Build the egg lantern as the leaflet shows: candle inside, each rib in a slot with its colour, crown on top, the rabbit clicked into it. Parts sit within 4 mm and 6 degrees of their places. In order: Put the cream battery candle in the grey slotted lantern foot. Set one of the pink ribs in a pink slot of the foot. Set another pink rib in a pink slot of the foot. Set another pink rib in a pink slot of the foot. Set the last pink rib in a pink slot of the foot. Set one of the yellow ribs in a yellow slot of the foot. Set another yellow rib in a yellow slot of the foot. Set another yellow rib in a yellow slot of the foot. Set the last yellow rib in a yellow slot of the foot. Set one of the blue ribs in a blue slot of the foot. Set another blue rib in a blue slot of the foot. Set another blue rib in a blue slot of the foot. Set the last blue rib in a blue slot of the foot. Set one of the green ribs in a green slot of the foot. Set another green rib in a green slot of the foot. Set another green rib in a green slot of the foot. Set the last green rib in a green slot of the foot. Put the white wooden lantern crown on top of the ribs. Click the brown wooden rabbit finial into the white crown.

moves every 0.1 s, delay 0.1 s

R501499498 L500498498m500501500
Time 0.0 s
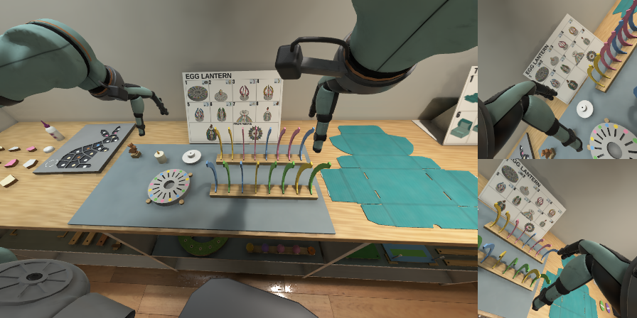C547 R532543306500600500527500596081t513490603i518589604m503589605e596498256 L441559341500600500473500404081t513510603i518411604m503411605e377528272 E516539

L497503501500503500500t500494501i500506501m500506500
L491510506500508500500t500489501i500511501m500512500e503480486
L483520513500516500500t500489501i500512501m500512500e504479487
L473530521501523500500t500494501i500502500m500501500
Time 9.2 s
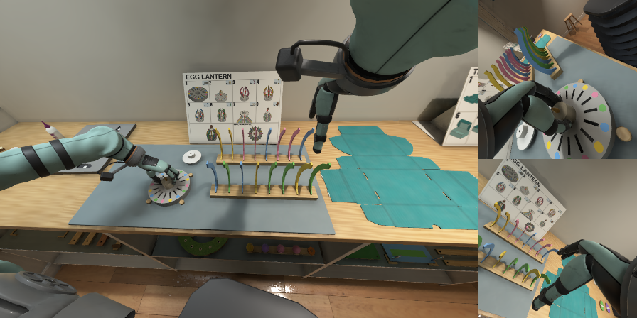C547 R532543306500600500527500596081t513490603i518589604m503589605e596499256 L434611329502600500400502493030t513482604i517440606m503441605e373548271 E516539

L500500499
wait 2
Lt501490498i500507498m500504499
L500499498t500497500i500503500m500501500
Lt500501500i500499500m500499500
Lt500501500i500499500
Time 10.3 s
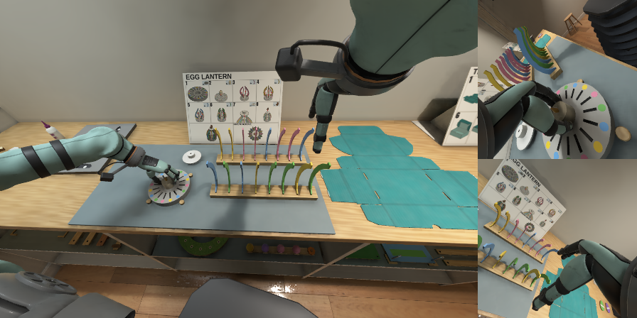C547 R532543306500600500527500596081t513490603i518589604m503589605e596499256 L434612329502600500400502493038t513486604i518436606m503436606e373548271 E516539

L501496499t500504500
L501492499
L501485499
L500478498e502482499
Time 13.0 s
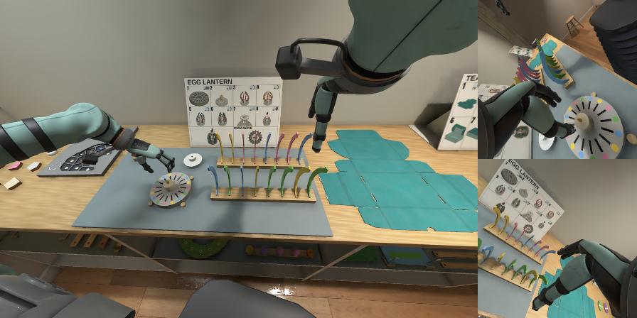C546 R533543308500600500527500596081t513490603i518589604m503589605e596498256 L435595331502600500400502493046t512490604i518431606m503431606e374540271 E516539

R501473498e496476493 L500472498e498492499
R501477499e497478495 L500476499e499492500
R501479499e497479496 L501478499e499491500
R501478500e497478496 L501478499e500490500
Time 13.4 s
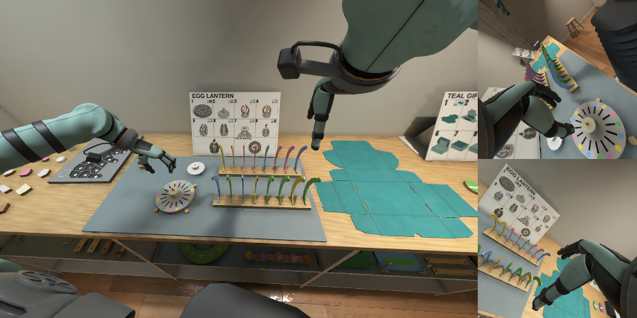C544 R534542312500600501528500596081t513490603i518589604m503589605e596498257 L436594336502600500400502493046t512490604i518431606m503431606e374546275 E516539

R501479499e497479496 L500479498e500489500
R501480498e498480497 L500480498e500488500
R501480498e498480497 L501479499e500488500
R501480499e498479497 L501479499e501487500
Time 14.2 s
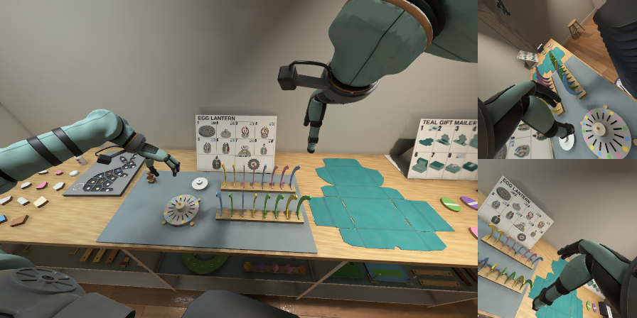C541 R536544319500600500528500596081t513490603i518589604m503589605e596499260 L438597343502600500400502493046t512490604i518431606m503431606e376554282 E516539

R501480499e498480499 L501479499e501485500
R501479499e498480499 L501479499e501484500
R501480499e499480499 L501480499e501484500
R501481499e499480499 L500480498e501484500
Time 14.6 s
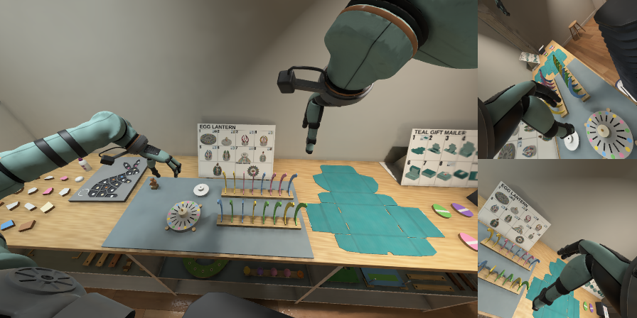C540 R537545322500600501528500596081t513490603i518589604m503589605e596499261 L439597345502600500400502493046t512490604i518431606m503431606e377557284 E516539

R502480499e499479499 L500479498e501483500
R502480498e499479499 L501480499e501483501
R501483498e499480501 L501483499e501484501
R501488499e499484502 L501487499e501488501
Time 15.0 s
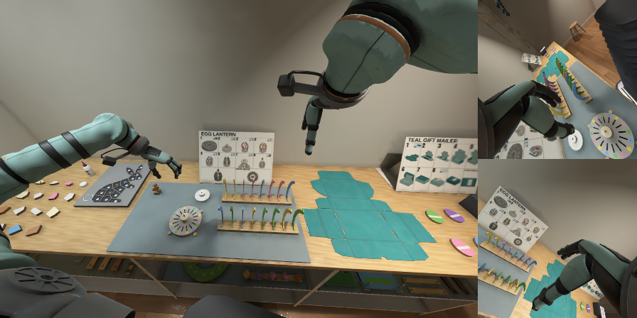C540 R537546323500600501528499596081t513490603i518589604m503589605e596499262 L439598346502600500400502493046t512490604i518431606m503431606e378558286 E516539

R501492499e499490501 L501491499
hold
hold
hold
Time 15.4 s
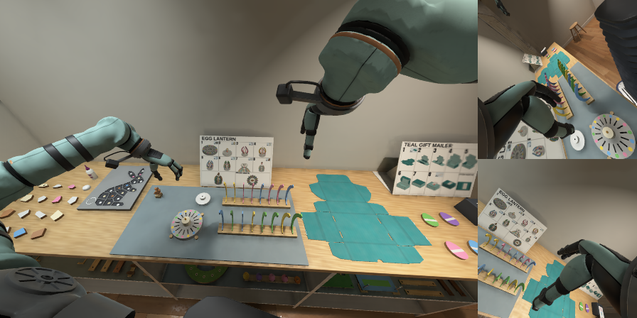C540 R538548324500600501528500596081t513490603i518589604m503589605e596499263 L439601347502600500400502493046t512490604i518431606m503431606e378560286 E516539

L501497498
hold
B500500501
B500501507
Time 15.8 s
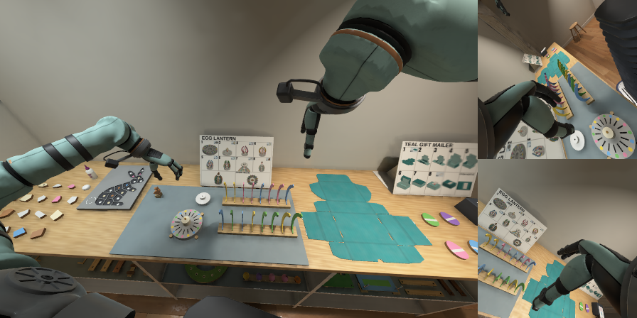C540 R538548324500600501528500596081t513490603i518589604m503589605e596499262 L440600347502600500400502493046t512490604i518431606m503431606e378560286 E516539

R501498498499500500500 B501504515
B502506524
R498498500500500500500 B502507533
B502509541
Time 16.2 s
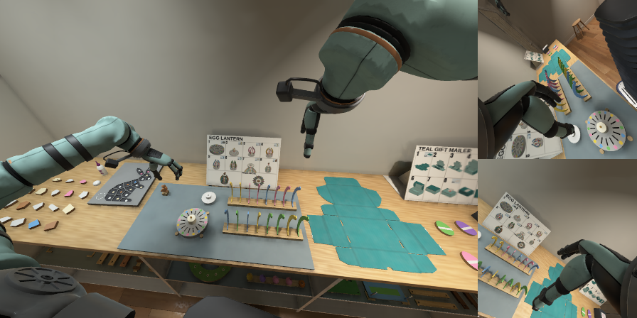C540 R537548324500600500528500596081t513490603i518589604m503589605e596499261 L439600347502600500400502493046t512490604i518431606m503431606e378560288 E516539

B502511548
B503512555
B503514562
B503515567
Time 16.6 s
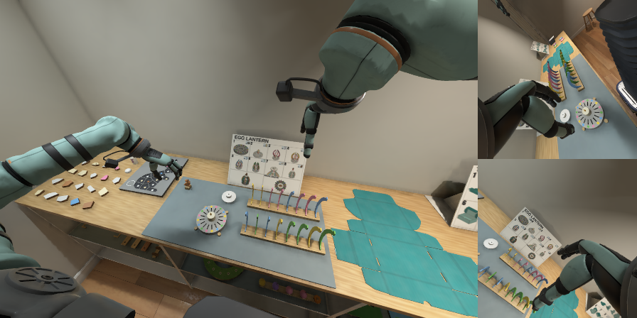C540 R537548324500600500528500596081t513490603i518589604m503589605e597499260 L439600347502600500400502493046t512490604i518431606m503431606e380560288 E516539

B504516571
B504517575
B503518578
B503518579
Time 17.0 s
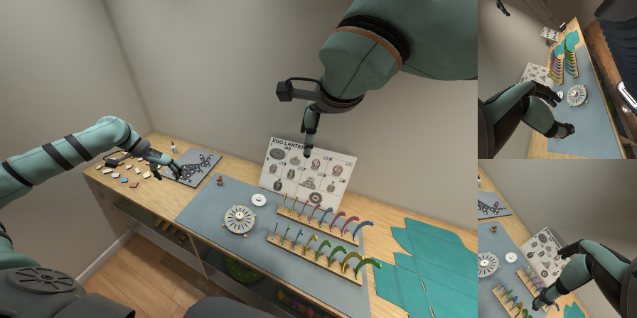C540 R537548324500600500528500596081t513490603i518589604m503589605e597499259 L439600346502600500400502493046t512490604i518431606m503431606e380560289 E516539

B504518579
B504517579
B504517577
B504517575
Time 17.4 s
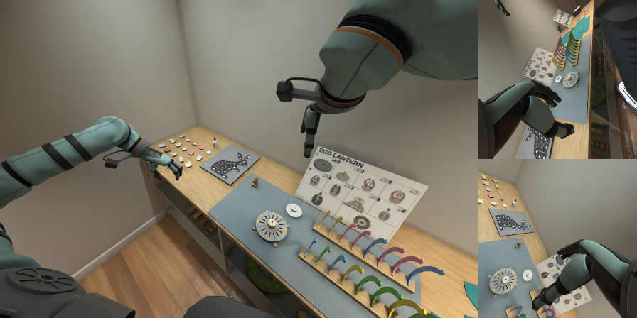C540 R537548323500600500528500596081t513490603i518589604m503589605e598499259 L440600346502600500400502493046t512490604i518431606m503431606e381560289 E516539

B503516571
B503515566
B503514561
B503512555
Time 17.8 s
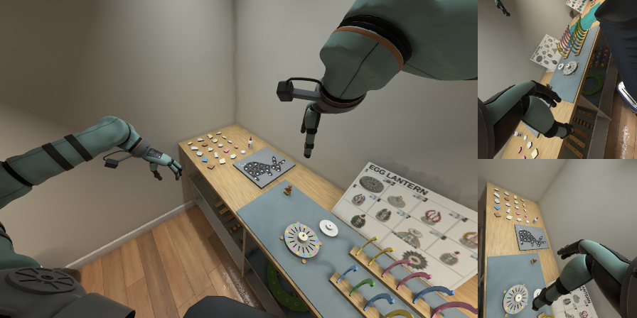C540 R538548323500600500528500596081t513490603i518589604m503589605e598499259 L440600346502600500400502493046t512490604i518431606m503431606e380560288 E516539

B502511548
B502509541
B502507533
B501505524
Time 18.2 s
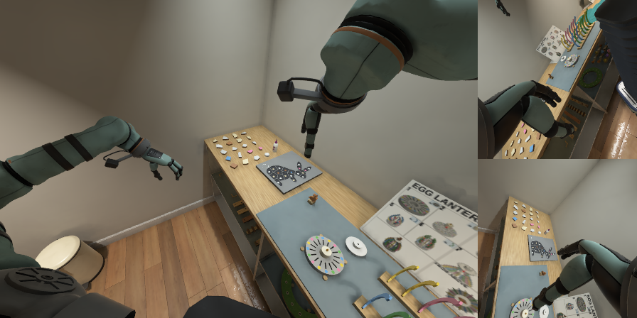C540 R538548323500600500528500596081t513490603i518589604m503589605e598499261 L440600346502600500400502493046t512490604i518431606m503431606e380560287 E516539

B501503515
B501502507
hold
hold
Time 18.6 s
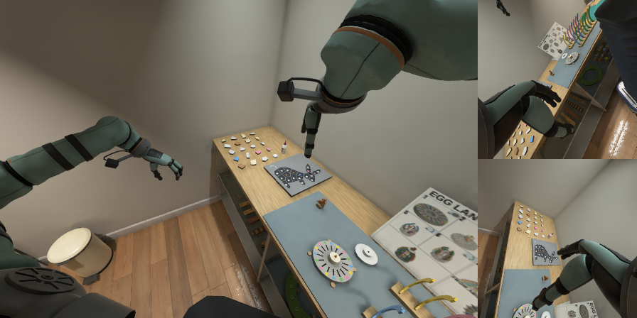C540 R538548324500600500528500596081t513490603i518589604m503589605e597499262 L440600347502600500400502493046t512490604i518431606m503431606e378560286 E516539

hold
hold
E499501
E484506
E456517
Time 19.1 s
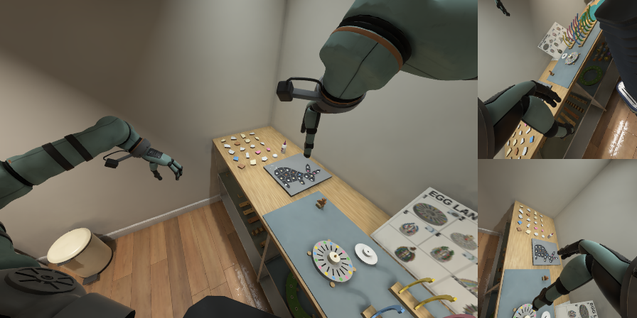C540 R537548324500600500528500596081t513490603i518589604m503589605e596499263 L439600347502600500400502493046t512490604i518431606m503431606e378560286 E516539

E423530
E396541
E385545
E391543
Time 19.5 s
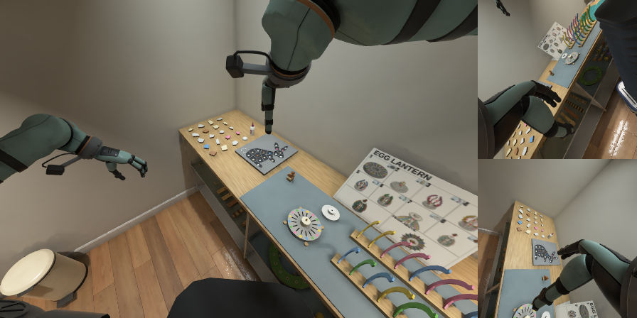C546 R510545331500600500500500600081t513490603i518589604m503589605e583497289 L409598327502600500406502466046t512490604i518431606m503431606e367557251 E500545

E414534
E448520
hold
hold
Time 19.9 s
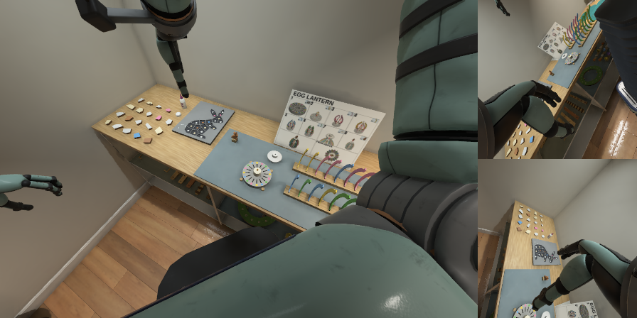C555 R468542329500600500461500592081t513490603i518589604m503589605e552494319 L378594284502600501427502431046t512490604i518431606m503431606e369554199 E477554

hold
hold
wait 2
R503499501
R508502513498506501500
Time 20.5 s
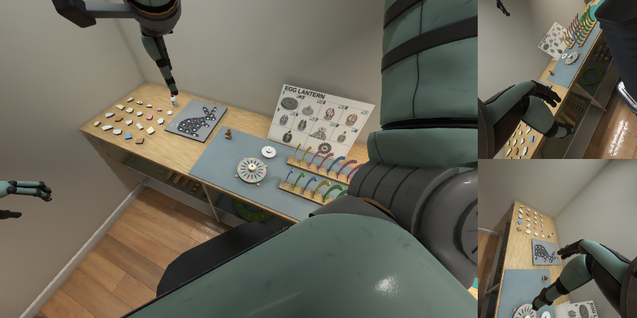C556 R465542328500600500458500591081t513490603i518589604m503589605e550493320 L376594281502600501429502429046t512490604i518431606m503431606e370554195 E475555

R523510539493518501500
R549525572488534501500e527527518
R584545597483549499500e541540522
R624568604480562496500e552547517
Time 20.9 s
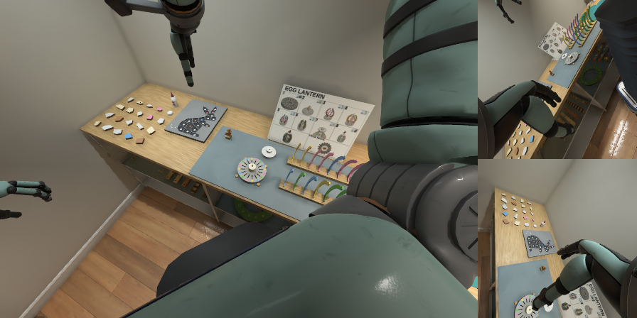C555 R476547346497599489485510598081t513490603i518589604m503589605e557500326 L376594281502600501429502429046t512490604i518431606m503431606e370554196 E475555

R665586587480571491500e561550507
R696593549480575484500e564548494
R708585502482573478500e562542482
R697564462484567474500e555533473
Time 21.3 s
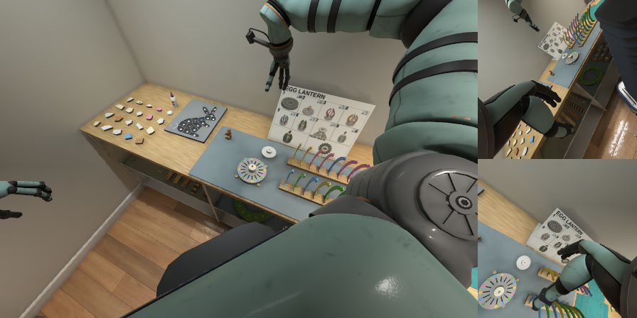C556 R555588379483592465585532542081t513490603i518589604m503590605e590526324 L376594280502600501429502429046t512490604i518431606m503431606e370554193 E475555

R667539438487556474500
R622517437490542477500
R574504454494526484500
R531499478497511492500
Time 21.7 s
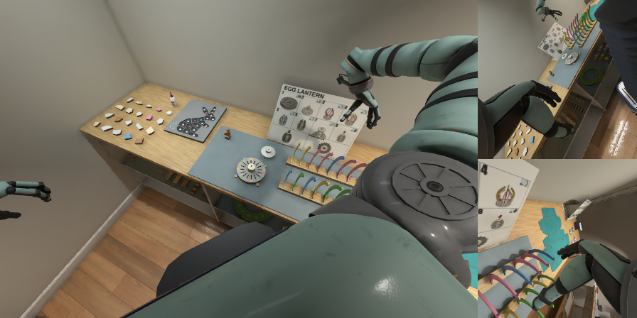C556 R615603359484590460595504470081t513490603i518589604m503590605e602531316 L376594281501600501429502429046t512490604i518431606m503431606e368554195 E475555

R507499494499503496500
hold
hold
hold
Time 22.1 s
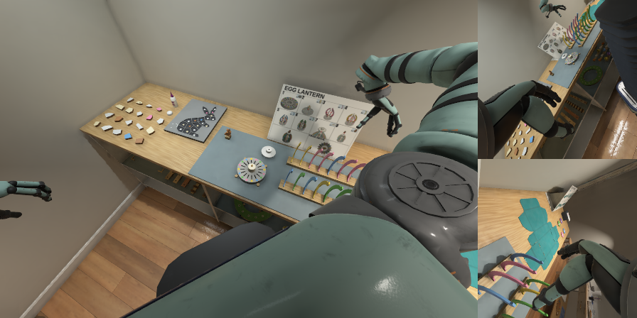C556 R624604354486591460592496460081t513490603i518589604m503590605e605532314 L376594281502600501429502429046t512490604i518431606m503431606e369554195 E475555

R501498498
hold
R500497498
R500497498
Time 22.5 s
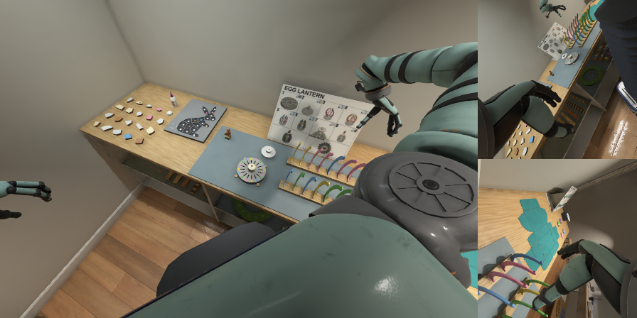C556 R624604354487591460592496460081t513490603i518589604m503590605e604532314 L376594281501600501429502429046t512490604i518431606m503431606e369554195 E475555

hold
hold
hold
R505506496t500502501i500498501m500498500
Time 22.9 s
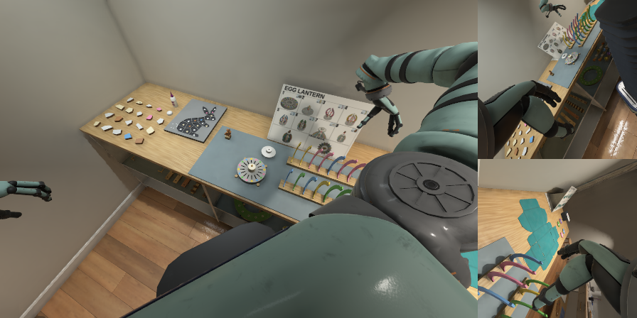C556 R624603354487591460592496460081t513490603i518589604m503590605e605531313 L376594281501600501429502429046t512490604i518431606m503431606e369554195 E475555

R511517494t500507501i500493501m500492500
R517529491t500511501i500489501m500488500
R520539488t500513500i500488500m500488500
R516542486t500512500i500489500m500488500
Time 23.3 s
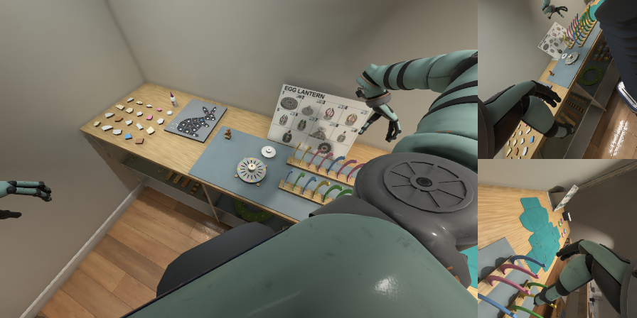C556 R629611351487590459592496460073t513496605i518582606m503582605e605535314 L376594281501600501429502429046t512490604i518431606m503431606e369554195 E475555

R509540485t500512500i500489500m500488500
R502535484t500513500i500488500m500488500
R497531484t500513500i500489500m500488500
R496525486t500511500i500489500m500488500
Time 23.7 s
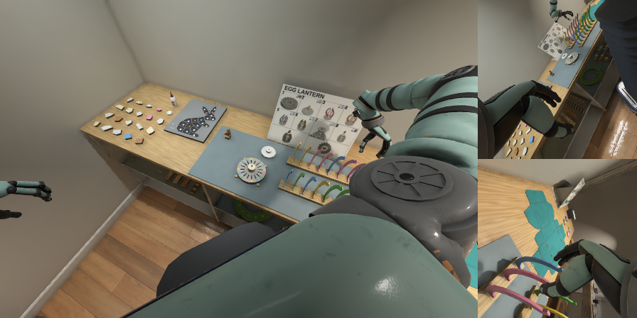C556 R633630345487590459592496460044t513511605i518568606m504568605e605544315 L376594281501600501429502429046t512490604i518431606m503431606e369554195 E475555

R497518489t500501500i500498500m500499500
R498511493t500501500i500498500m500499500
R499506496t500502500i500497500m500497500
Rt500502499i500497499m500498499
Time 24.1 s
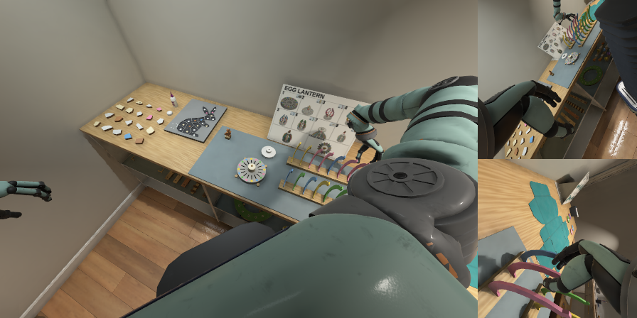C556 R632639341487591460592496460030t513518605i518560606m503561605e605548316 L376594281501600501429502429046t512490604i518431606m503431606e369554195 E475555

Rt500503499i500497499m500498499
Rt500501500i500499500
Rt500502500i500498500m500499500
hold
Ri500499500
Rt500500501m500501500
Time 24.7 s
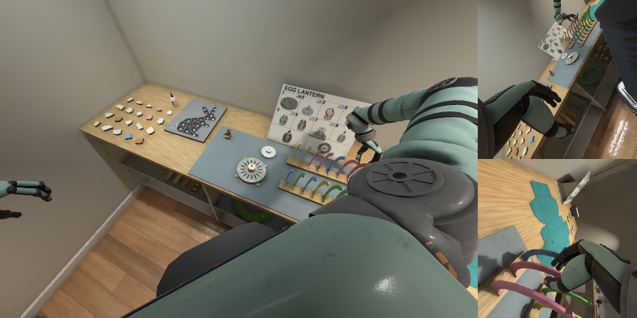C556 R631640341487591460592496460021t513522604i518555605m504557605e605548316 L376594281501600501429502429046t512490604i518431606m503431606e369554195 E475555

Rt500501500m500500501
R499499499t499500500i500501500
Rm500499500
R500498499m500499500
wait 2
Rt501500500
R501498499
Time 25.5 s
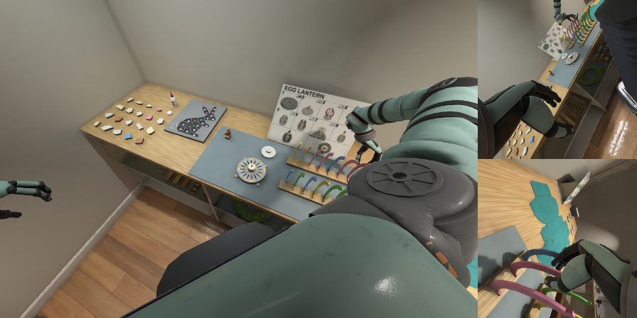C556 R631640341487591460592496460021t513522604i518556605m504556605e605548316 L376594281501600501429502429046t512490604i518431606m503431606e369554195 E475555

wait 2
R500499499
hold
Rt500504500i500496500m500495500
hold
Rt500504500i500496500m500495500
Rt500504500i500496500m500494500
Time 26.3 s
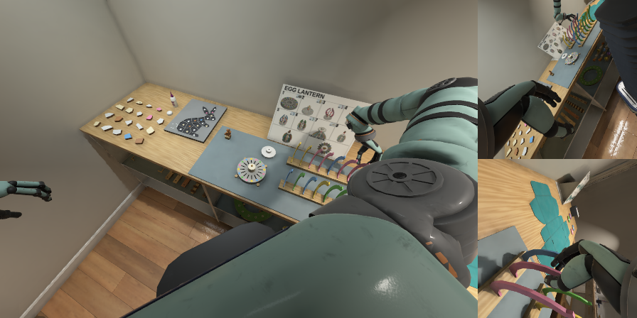C556 R631640341487591460592496460016t513525604i518554605m504553606e605548316 L376594281501600501429502429046t512490604i518431606m503431606e369554195 E475555

Rt500504500i500496500m500495500
Rt500504500i500496500m500494500
Rt500504500i500495500m500494500
Rt499504500i500495500m500495500
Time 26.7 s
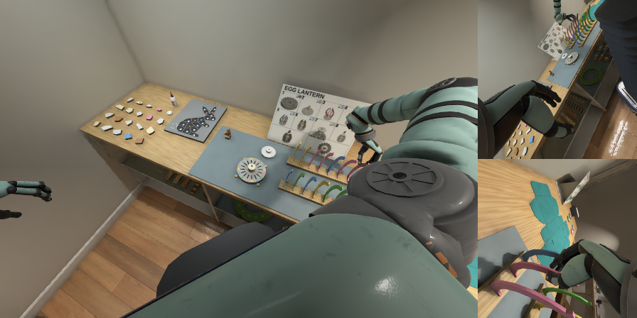C556 R631640341487591460592496460006t513529604i518549605m504547606e605548316 L376594281501600501429502429046t512490604i518431606m503431606e369554195 E475555

Rt499504500i500495500
Rt500501500i500497500m500498499
Rt501503499i500499499m500498498
Ri500500499
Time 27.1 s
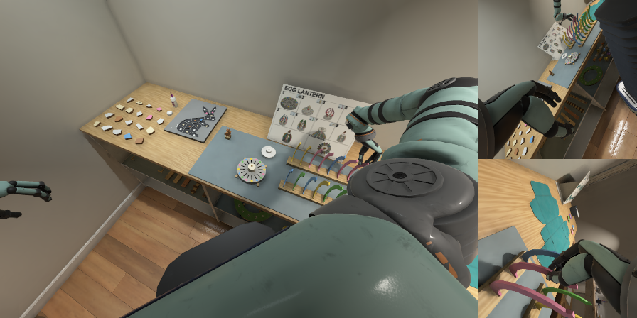C556 R631640341487591460592496460001t513530605i518545606m503544606e605548316 L376594281501600501429502429046t512490604i518431606m503431606e369554195 E475555

Rm500498499
Rt500503499
hold
hold
R500494499
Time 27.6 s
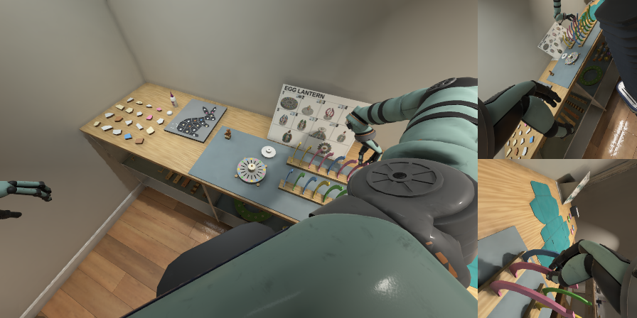C556 R631640341487591460592496460001t513531605i518545605m503544606e605548316 L376594281501600501429502429046t512490604i518431606m503431606e369554195 E475555

R500487499
R500473499
R500459498500501501500
R499447494500506501500
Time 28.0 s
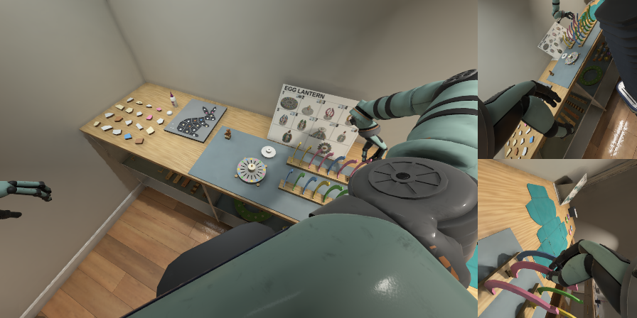C556 R631632341487591460592496460001t513531605i518546605m503544606e607544314 L376594281501600501429502429046t512490604i518431606m503431606e369554195 E475555

R497439490499512500500
R496436487499518500500
R493436486499522500500
R484446488499523501500
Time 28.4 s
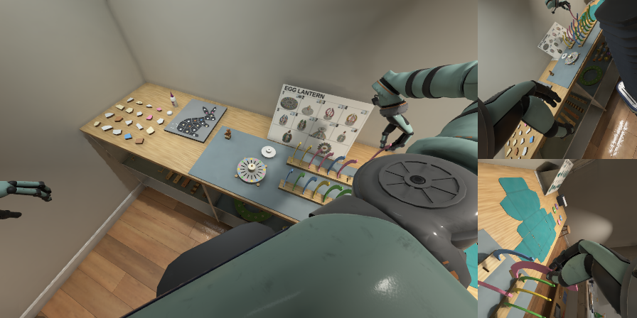C556 R630605337479591464582496442001t513531605i518546605m503544606e612531303 L376594281501600501429502429046t512490604i518431606m503431606e369554195 E475555

R471460492499524501500
R455477498499525500500
R442490503499525501500
R436497505498525501500
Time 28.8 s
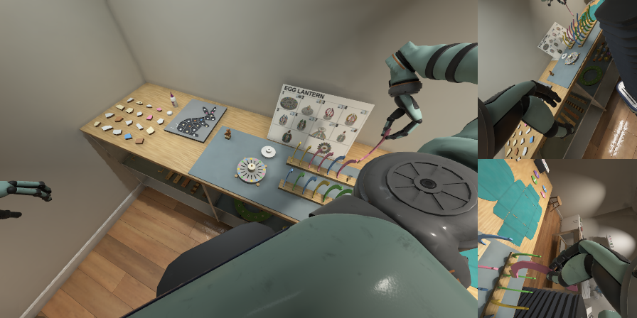C556 R614591336467591475556497417001t513531605i518546605m503543606e614526297 L376594281501600501429502429046t512490604i518431606m503431606e369554195 E475555

R433498505498525501500
R433498504499525501500
R434498503500525501500
R434499503500525501500
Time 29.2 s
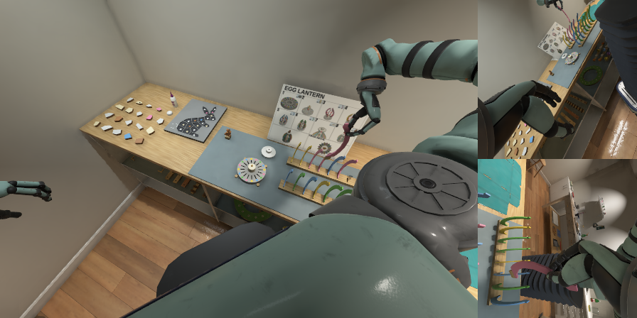C556 R584591338461591488522496402001t513531605i518546605m503543606e613526300 L376594281501600501429502429046t512490604i518431606m503431606e369554195 E475555

R433498504500525501500
R433498504500526502500
R434499504500525502500e492499511
R440505504500523502500
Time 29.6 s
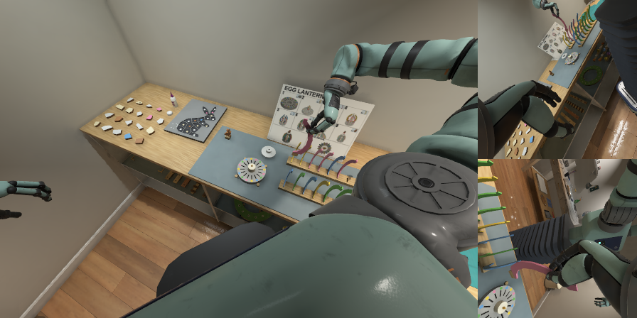C556 R555591341459591503484496401001t513531605i518546605m503543606e610527305 L376594281501600501429502429046t512490604i518431606m503431606e369554195 E475555

R449514503500520501500
R467531502500512501500
R484548502501506502500
R493556501
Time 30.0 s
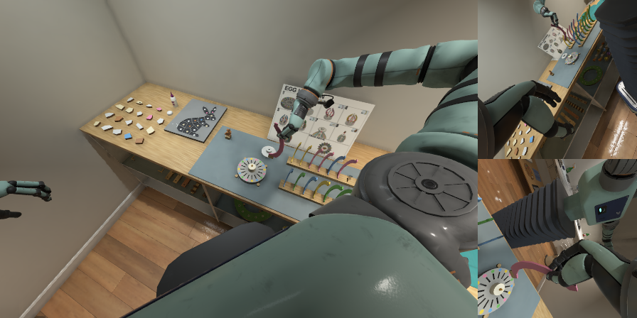C556 R536605343460591513462496408001t513531605i518546605m503543606e604532315 L376594281502600501429502429046t512490604i518431606m503431606e370554195 E475555

R497558501
R498552501
R498542500
R499528499e492513508
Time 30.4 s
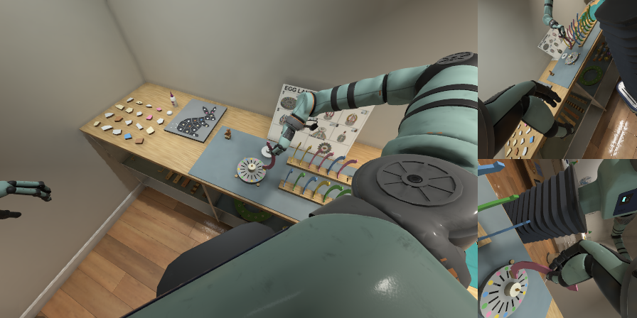C556 R534625344459590513461496408001t513531605i518546605m503543606e600540320 L376594281501600501429502429046t512490604i518431606m503431606e369554194 E475555

R499515499
R500506499
hold
hold
